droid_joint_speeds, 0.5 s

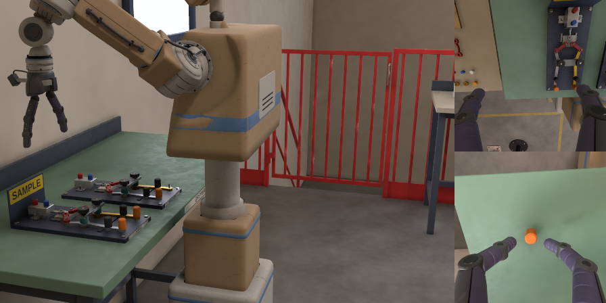R joints 84 73 -124 38 -61 29 -21, 236 -723 908, -1 1 -100, 9 100 1, 39, tips 0 -28 146, 0 27 147. L joints 143 42 -128 118 -73 33 -112, 338 313 1153, 0 0 -100, 0 -100 0, 126, tips 0 75 146, 0 -74 147. Torso joints 592. Base. Camera -430 1424 1472, 27 -92 -27, -96 -28 0

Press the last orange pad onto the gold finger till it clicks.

[0.02, 0.01, 0.01, 0.03, -0.01, -0.02, 0.00, 0.69, 0.000, 0.000, 0.000, 0.000, 0.000, 0.000, 0.00, 0.00, 0.00, 0.00, 0.00, 0.00, 0.00, 0.00, 0.000, 0.000, 0.000, 0.000, 0.000, 0.000, 0.000, 0.000, 0.000, 0.000]
